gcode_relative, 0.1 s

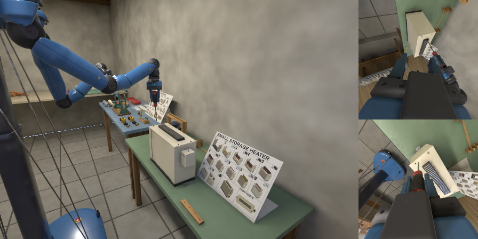R 654 -52 430, 1 0 -100, 88 -47 1, 33. L 487 129 464, 41 -57 -71, 86 -1 51, 58. Base. Camera 178 -1164 708, 48 81 -32, 86 -51 0

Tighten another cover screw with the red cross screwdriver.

T1 G91 G1 X3.7 Y-0.6 Z2.6 A0.6 B-0.1 C6.8 S0.2
